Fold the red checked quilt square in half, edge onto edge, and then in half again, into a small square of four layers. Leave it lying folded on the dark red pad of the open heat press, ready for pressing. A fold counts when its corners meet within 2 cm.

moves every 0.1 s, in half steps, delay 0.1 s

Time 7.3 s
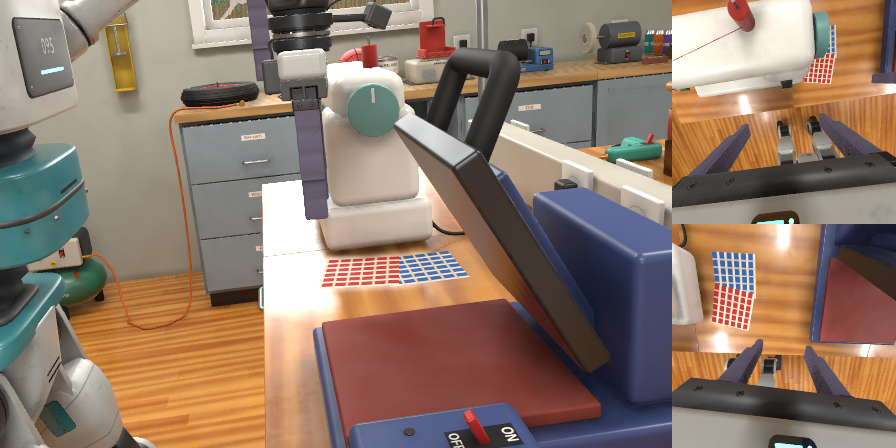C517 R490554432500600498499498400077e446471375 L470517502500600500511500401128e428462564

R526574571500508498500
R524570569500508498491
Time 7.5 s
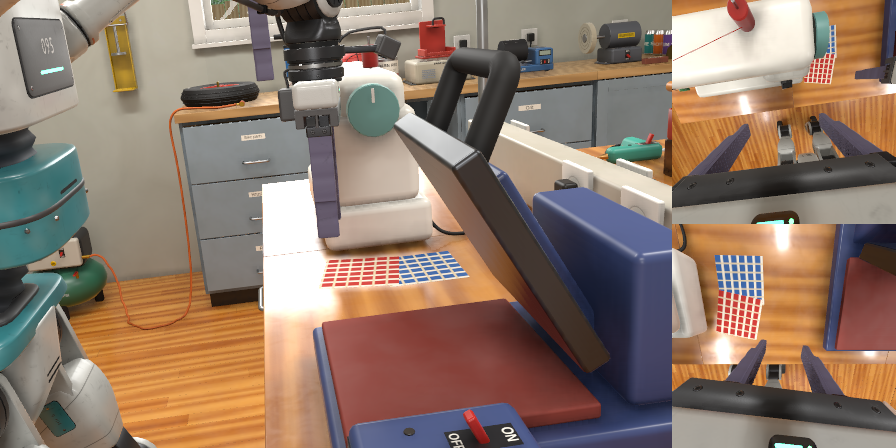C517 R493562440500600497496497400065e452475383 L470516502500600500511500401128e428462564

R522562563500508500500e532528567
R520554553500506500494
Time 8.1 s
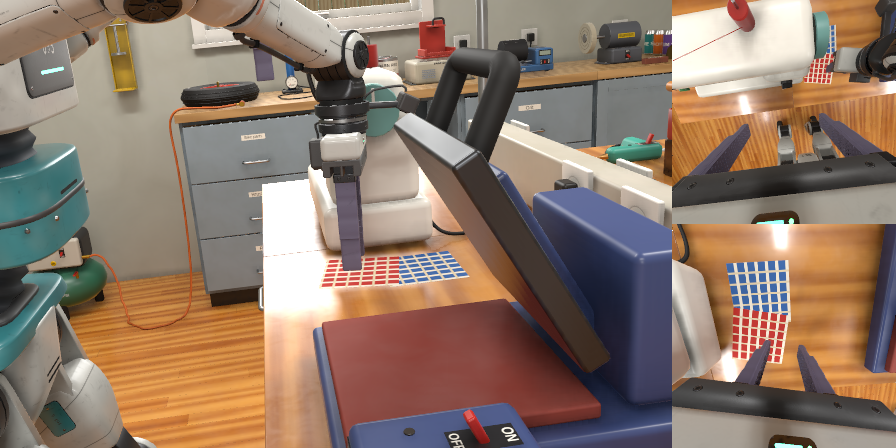C517 R498577455499600496490496401050e459483399 L470517502500600500511500401128e428463564

hold
hold
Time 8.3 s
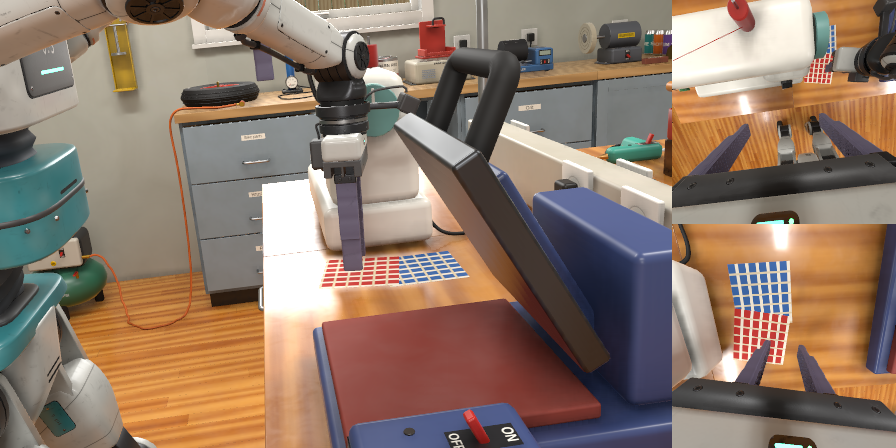C517 R498577454500600496490496401050e459483399 L470516502500600500511500401128e428463564

hold
R502522500
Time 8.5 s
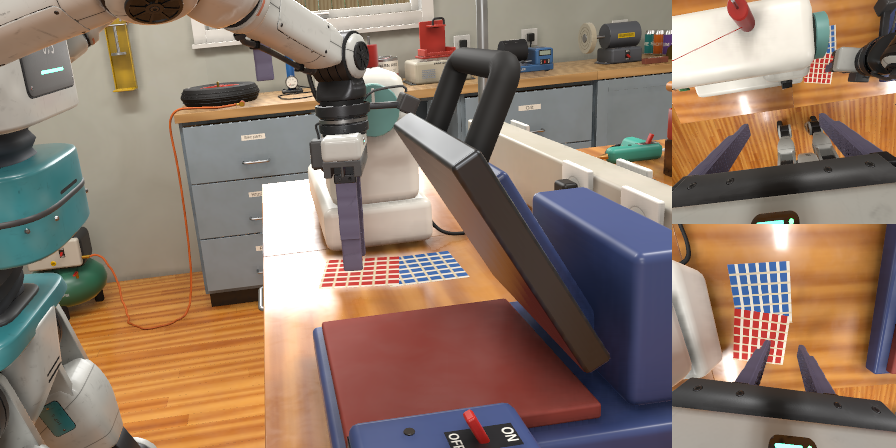C517 R498577455500600496490496401050e459483399 L470516502500600500511500401128e428463564

R504542500
R502542500
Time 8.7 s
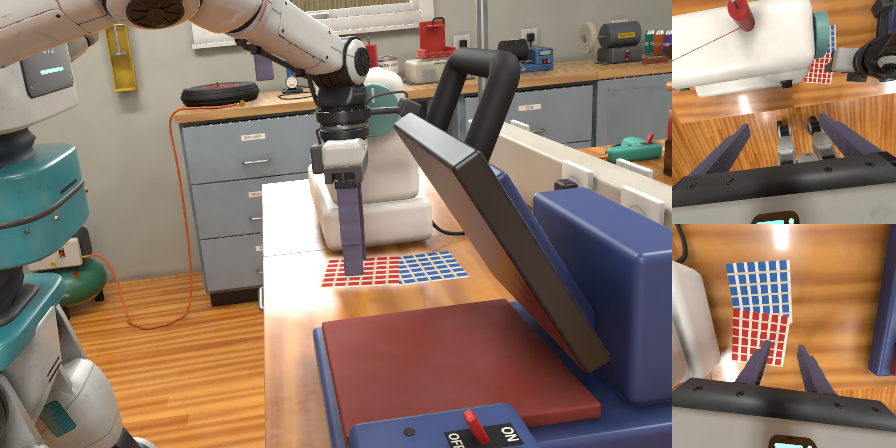C517 R499583455499600496490496401050e459486400 L470517502500600500511500401128e428463564

R500530500
R500516500
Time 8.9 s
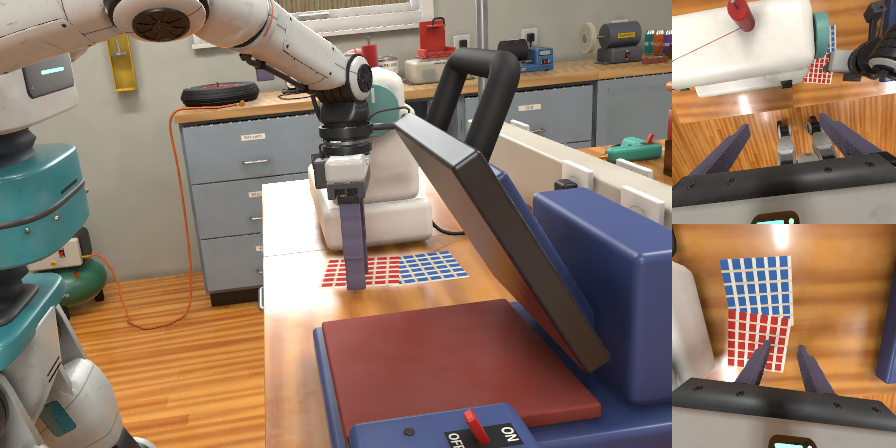C517 R499585455499600496490496401050e460487400 L470517502500600500511500401128e428463564

R498506498500502500500
R484506493500516500500
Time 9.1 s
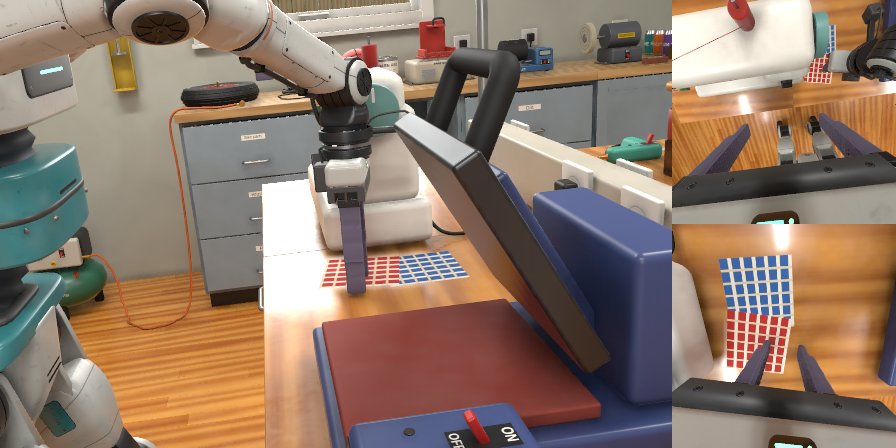C517 R498585455500600497488497401050e460488400 L470516502500600500511500401128e428462564

R466506487500534500500
R449506478498548502500e491474478
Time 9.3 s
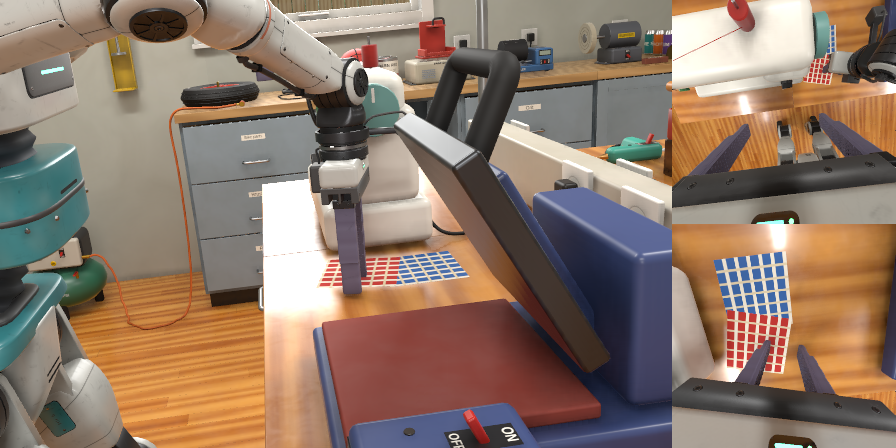C517 R495585454500600498477498403050e459486397 L470517502500600500511500401128e428463564

R439506476498560502500e489474474
R431506474498568502500e489490462
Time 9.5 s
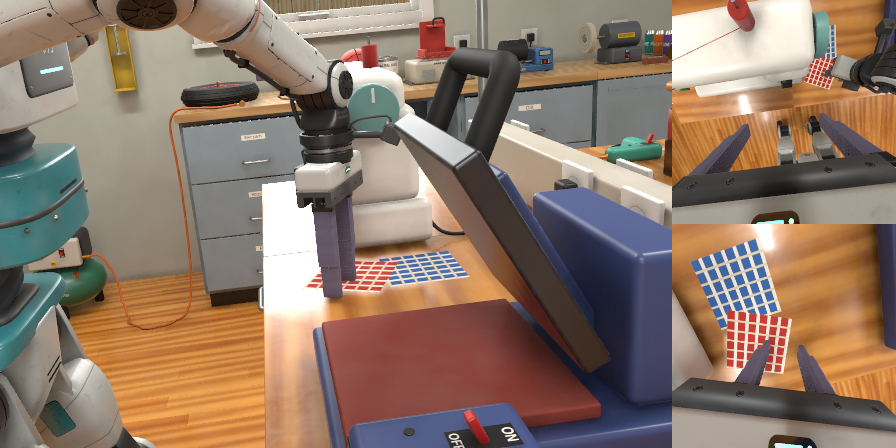C517 R489585451500600498456498410050e458483394 L470516502500600500511500401128e428462564

R427506473498572504500e487492460
R427506475498574504500e487492464
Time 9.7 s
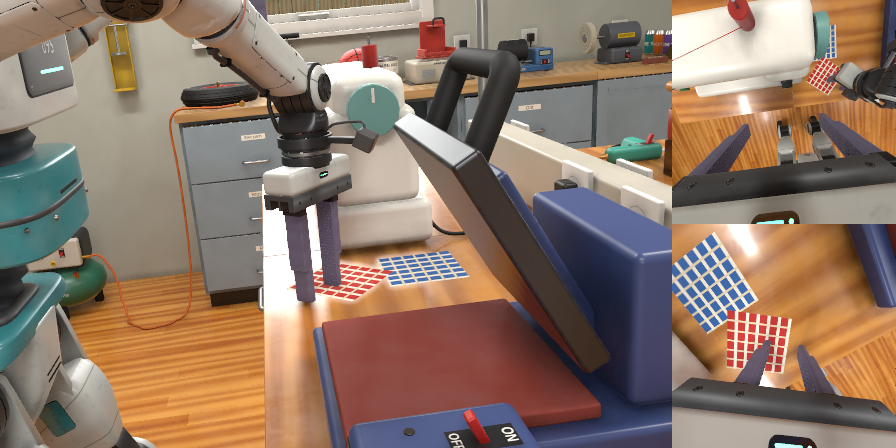C517 R482585449499600499434498425050e456482389 L470517502500600500511500401128e428463564

R429506478498574502500e487500462
R435506478498570504500
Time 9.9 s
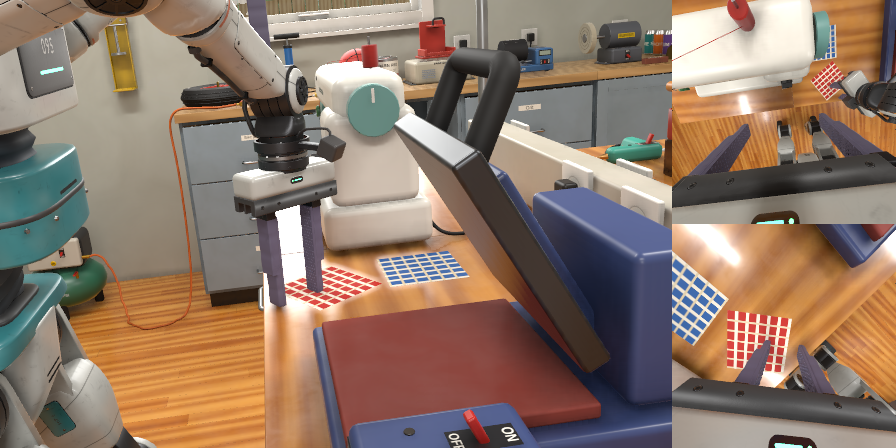C517 R474585447499600499415499447050e455481385 L470517502500600500511500401128e428463564

R441506480498566504500
R451506484498554504500e493508476
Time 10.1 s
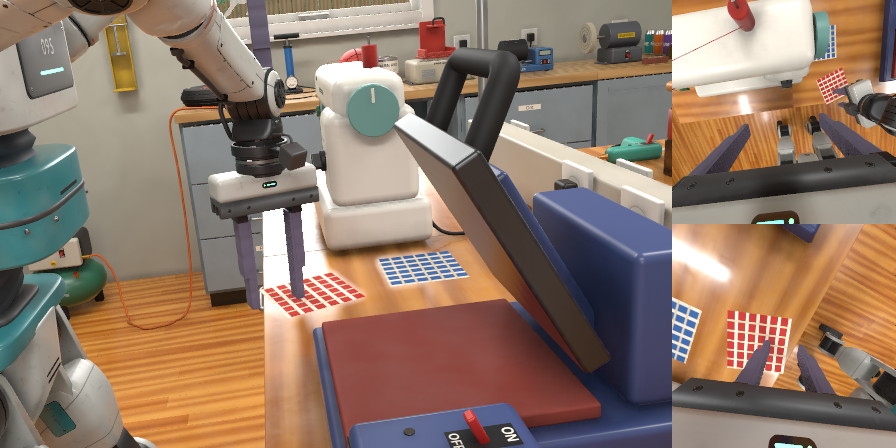C517 R467585445498600500403498474050e453480382 L470516502500600500511500401128e428463564

R460506489498542504500e497518478
R476506491500524504500
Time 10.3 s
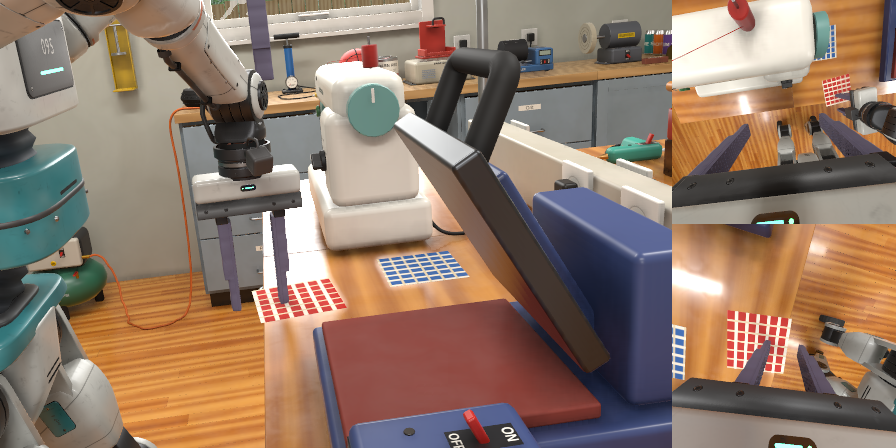C517 R464585444498600500401498485050e453482379 L470516502500600500511500401128e428463564

hold
R496506496498502504500
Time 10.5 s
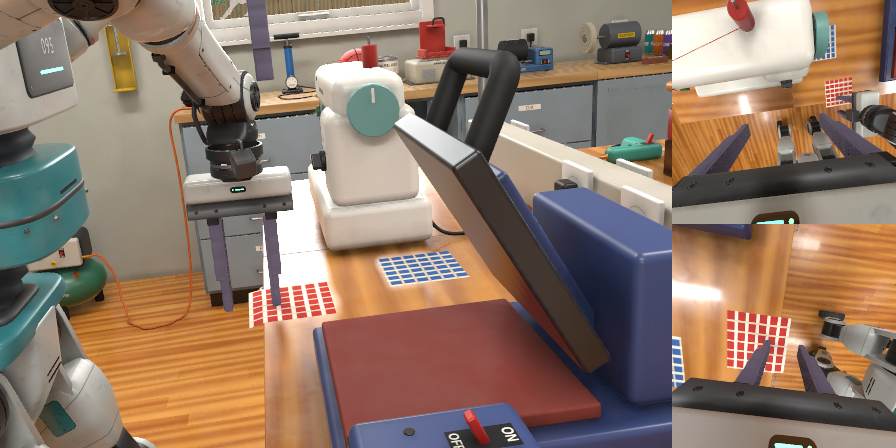C517 R463585444498600501401498488050e452482378 L470516502500600500511500401128e428462564

hold
hold
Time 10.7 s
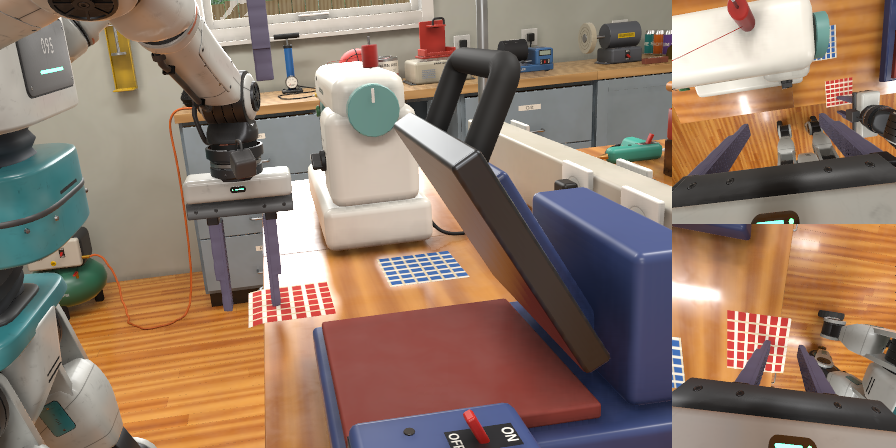C517 R463585444498600500401498489050e452482379 L470517502500600500511500401128e428463564

R498500498500500490500
R500496498501500478500
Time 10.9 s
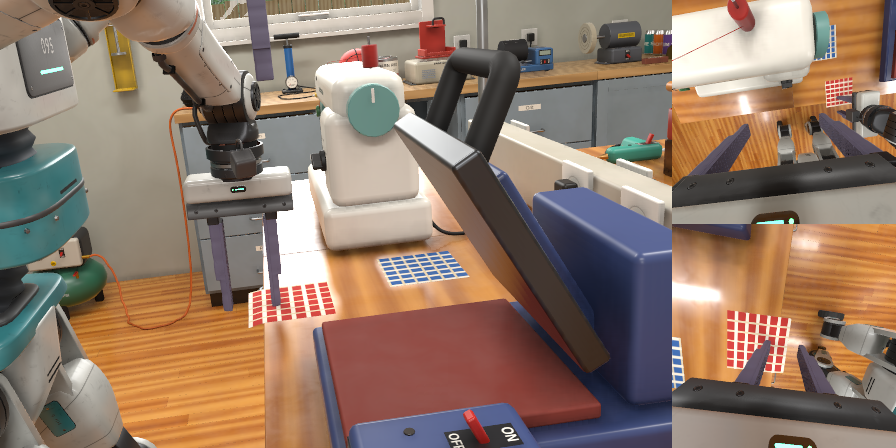C517 R463585444501600500401501489050e452481379 L470517502500600500511500401128e428463564

R502496500503500470500e494492492
R504500500503500462500e498512486
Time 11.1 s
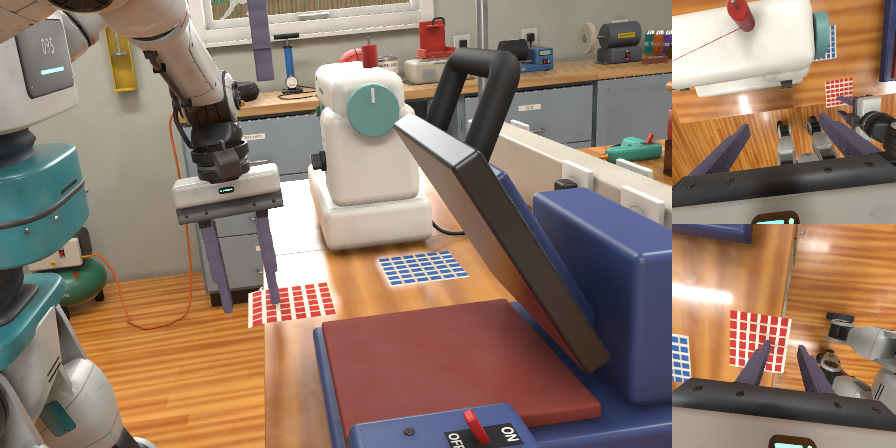C517 R463585444513599501401513489050e451480378 L470516502500600500511500401128e428462564

R504504500505500458500
R508506502505500458511
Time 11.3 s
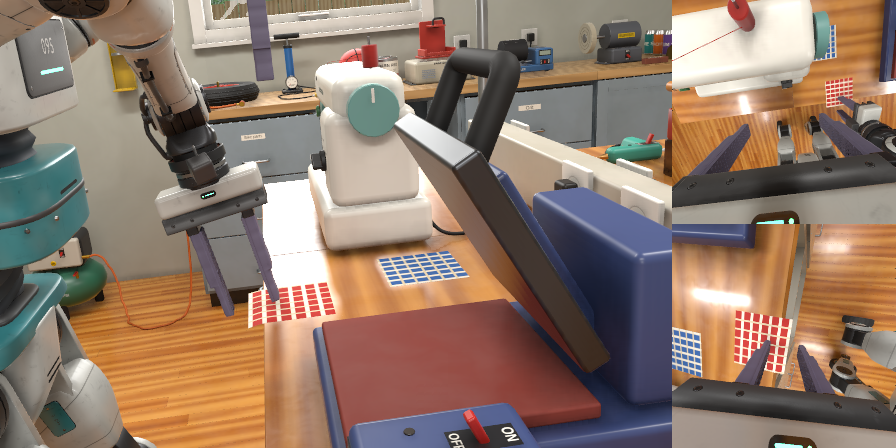C517 R464585443528596503405529489050e452482377 L470517502500600500511500401128e428463564

R520510505505500458500e518540513
R534512505505500460521e516564505
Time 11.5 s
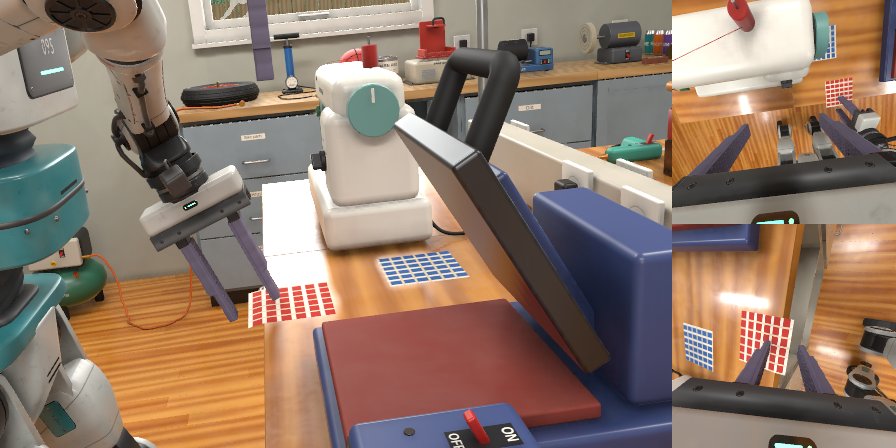C517 R466586444543590505411544489050e454487379 L470516502500600500511500401128e428462564

R540512505505500466500e512560504
R538510505503500472505
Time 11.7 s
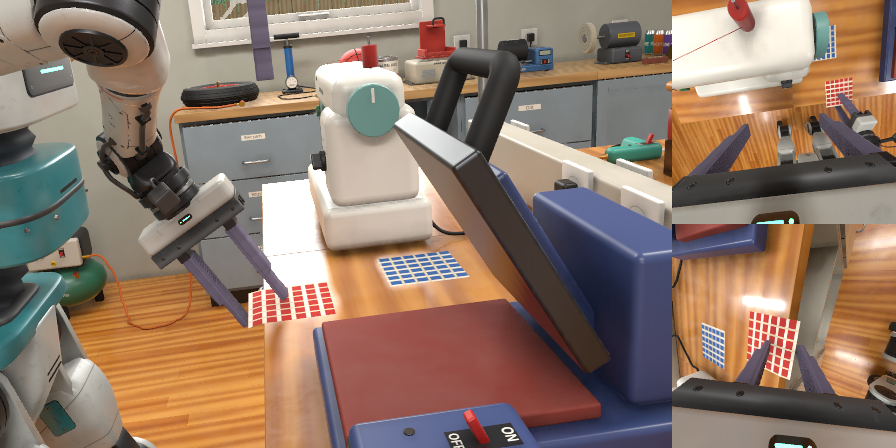C517 R470588444555583506417555491065e455494379 L470516502500600500511500401128e428462564

R518500503503500482500
R496490500500500494465
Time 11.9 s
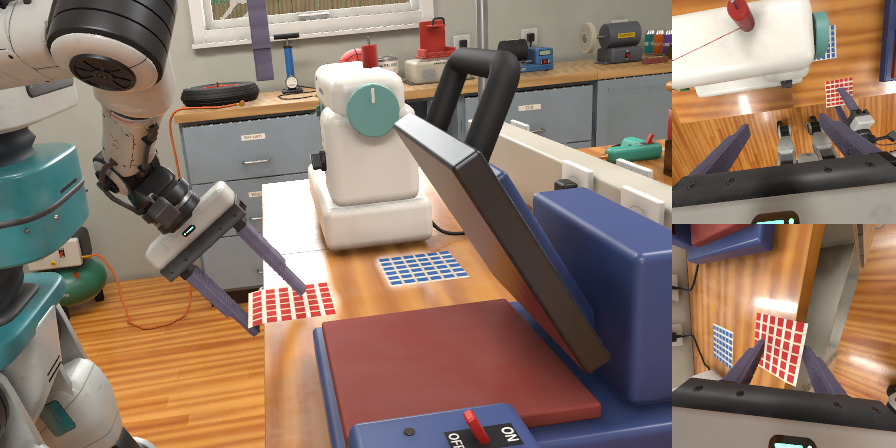C517 R472588445561579507422561491071e456496380 L470517502500600500511500401128e428462564

R484484497
R484484497500500500471
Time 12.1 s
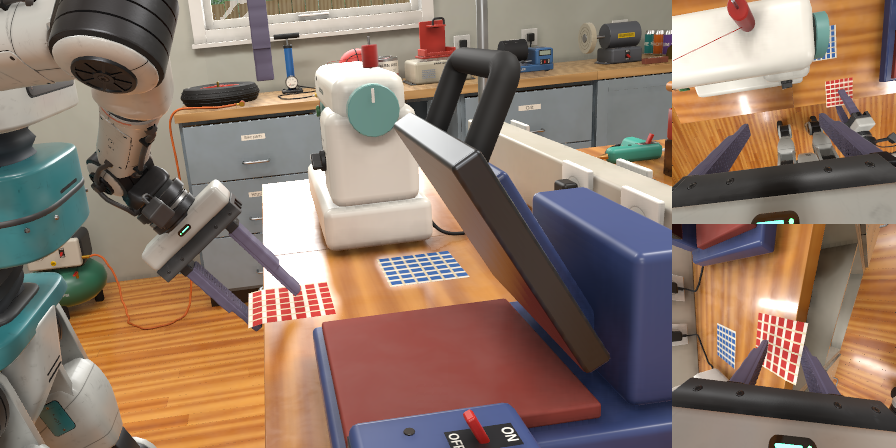C517 R470586444561579507421561491038e456496380 L470516502500600500511500401128e428462564

R486486500
R486488500500500500470
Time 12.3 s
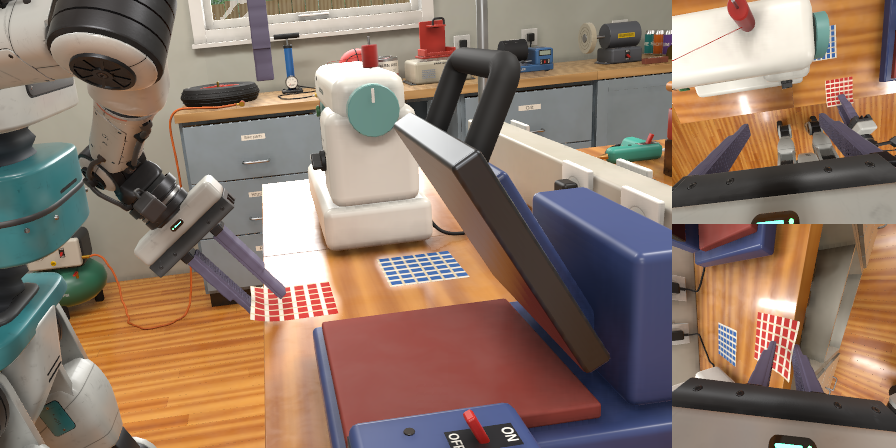C517 R469585444561579507422562491030e455495380 L470516502500600500511500401128e428462564

hold
hold
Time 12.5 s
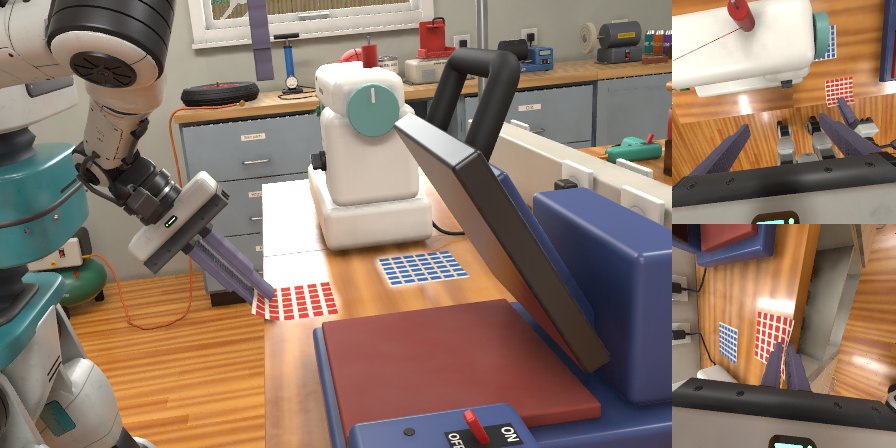C517 R468584444561579507422561491002e456495380 L470516502500600500511500401128e428462564

R500500498
R500498498
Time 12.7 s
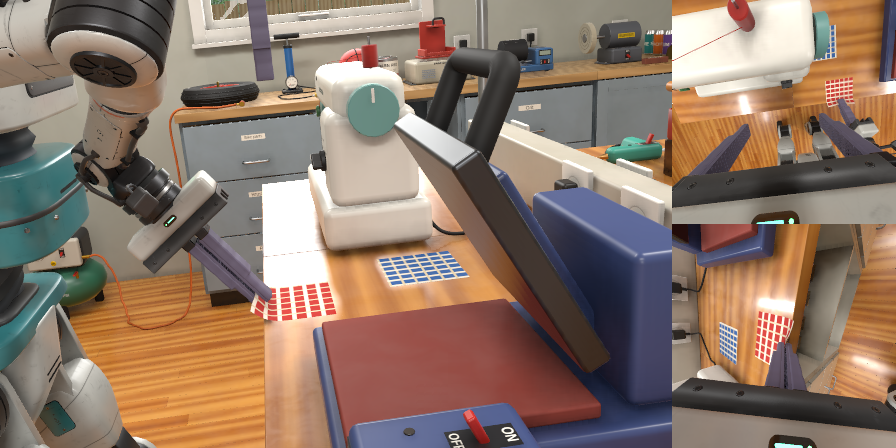C517 R468584444561579507422561491002e455495380 L470516502500600500511500401128e428462564

R506488500500500508500
R512478502497500516500
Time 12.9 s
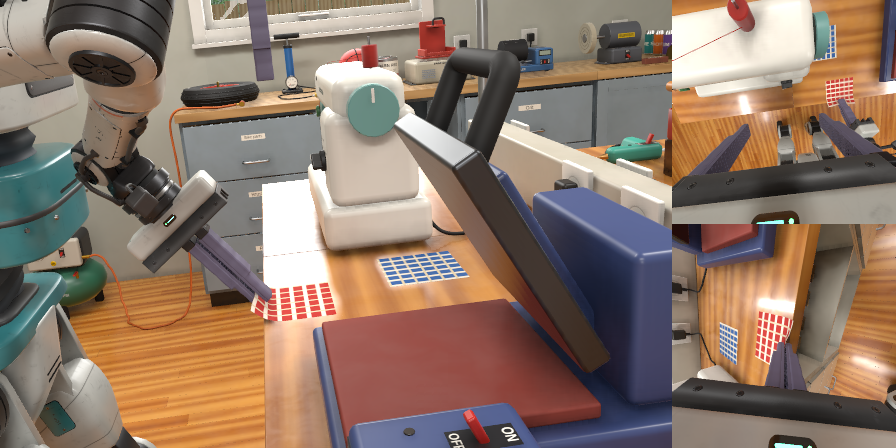C517 R468583444559580507420560491002e455493379 L470516502500600500511500401128e428462564

R516472501497500522500
R518470501497500528500
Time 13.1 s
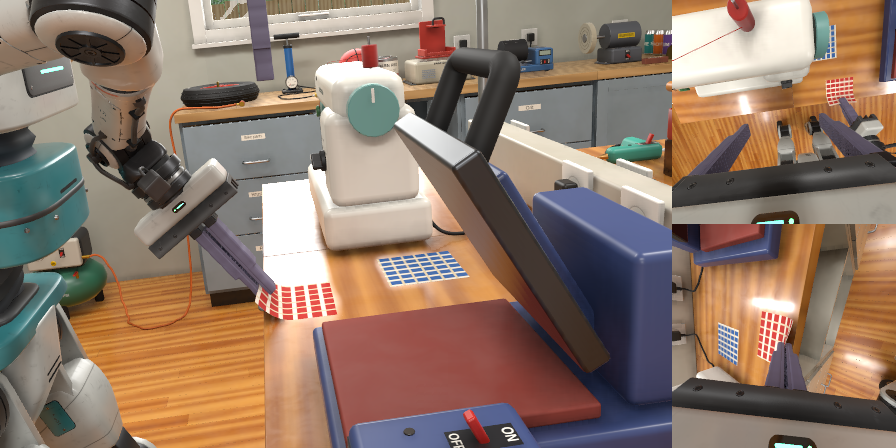C517 R470580444552585506416553490002e453488376 L470516502500600500511500401128e428462564

R522476501495500540500
R526482503492500550500
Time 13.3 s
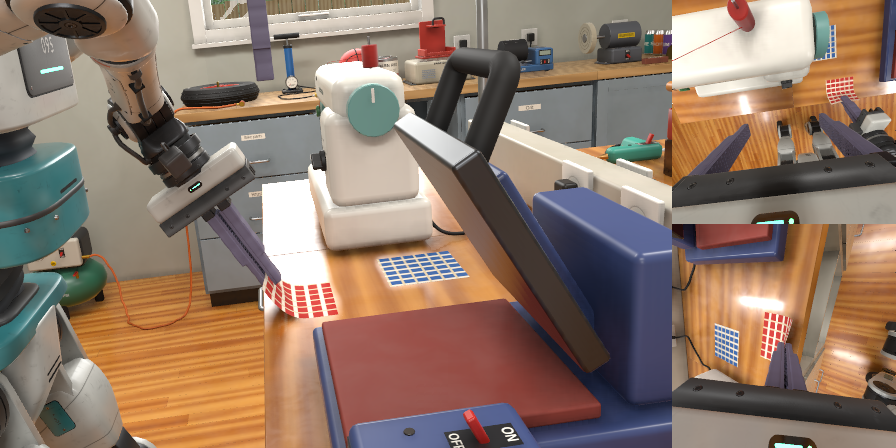C517 R473577444540592504409540489002e450482374 L470516502500600500511500401128e428462564

R524484505494500552500
R518488505496500546500
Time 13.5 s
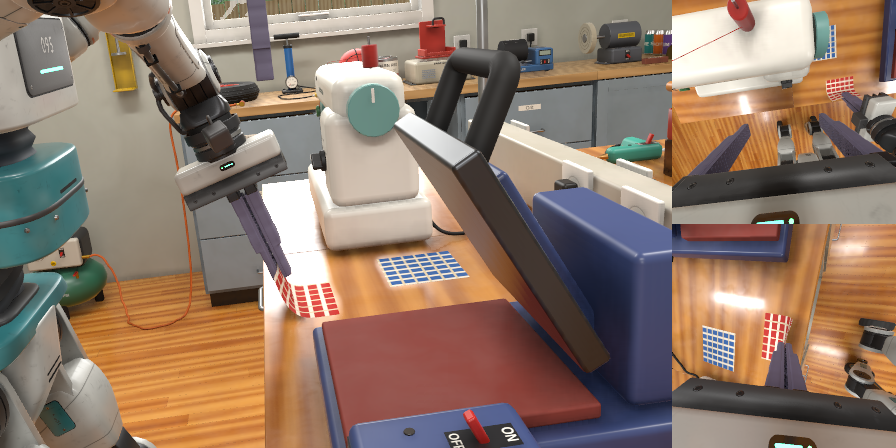C517 R476574445517599502402517489002e450480375 L470517502500600500511500401128e428462564

R508494502499500528500
R500498500
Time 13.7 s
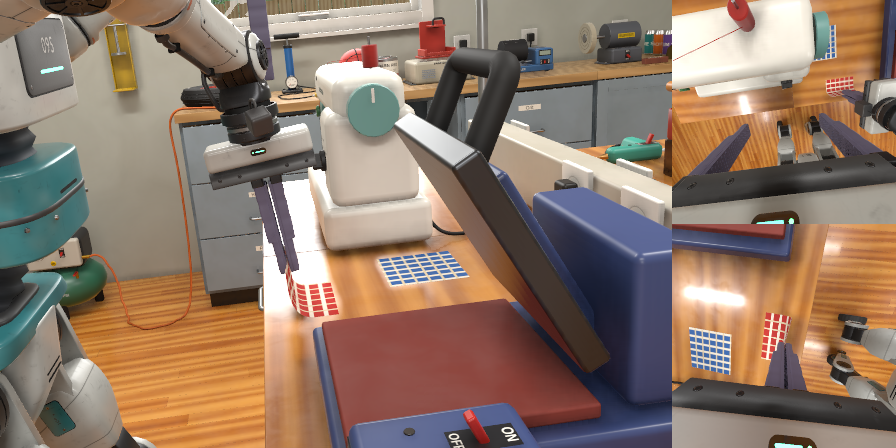C517 R477574445509600501401509489002e451481376 L470517502500600500511500401128e428462564

hold
hold
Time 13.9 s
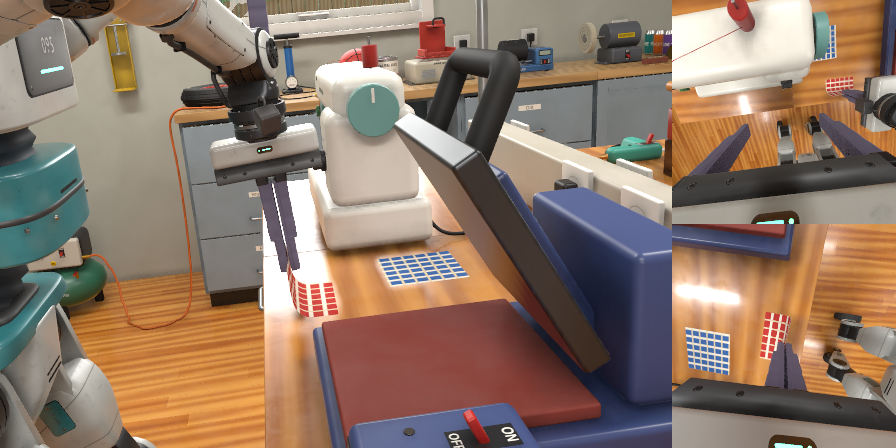C517 R477574445509600501401509489002e451481376 L470516502500600500511500401128e428462564

hold
hold
hold
